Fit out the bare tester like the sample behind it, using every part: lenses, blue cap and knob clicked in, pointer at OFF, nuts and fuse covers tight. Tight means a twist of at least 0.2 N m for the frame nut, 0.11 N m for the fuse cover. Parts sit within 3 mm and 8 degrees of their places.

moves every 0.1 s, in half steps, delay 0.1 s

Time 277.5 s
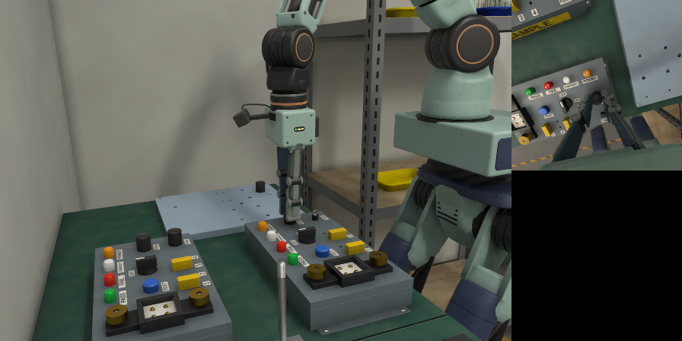C516 R514572434500600499472501596022e552429466

R501502502500560500500
R501502502500582500500
R501502502500600500500
R501502502500606500500
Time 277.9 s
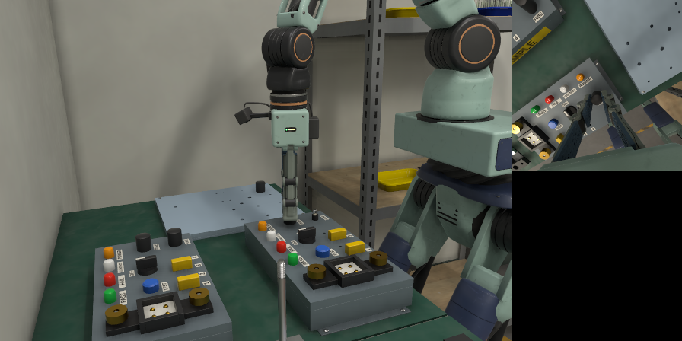C516 R514572434500600499512501599022e553429463

R501502502500604500500
R501502502500604500500e514498464
R500502500500604500500
R500502500500606500500
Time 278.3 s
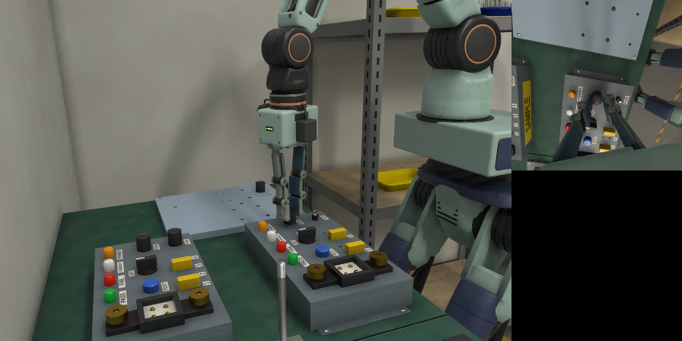C516 R515572434500600499579501562022e556428456

R500502500500604500500
R500502500500604500500
R498502501500606500500
R498502501500604500500
